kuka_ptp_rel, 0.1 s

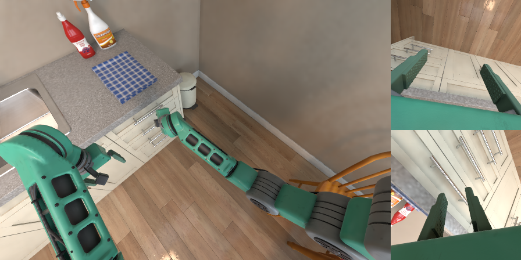R joints -10 -6 39 66 152 66 105, 644 -160 114, 70 -2 -72, -67 35 -66, 34. L joints -12 -1 87 23 127 139 139, 517 122 244, 0 0 -100, 0 100 0, 104. Torso joints 385. Base. Head -43 65. Camera 245 -42 757, 31 -29 -90, -68 -73 0

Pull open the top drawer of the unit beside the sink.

R: PTP_REL {A1 -0.09, A2 4.26, A3 -2.90, A4 -6.49, A5 0.60, A6 -10.12, A7 -0.17}
L: PTP_REL {A1 -0.01, A2 -0.13, A3 -0.51, A4 0.37, A5 0.42, A6 -0.57, A7 0.43}
SET_torso({t1 3.7})
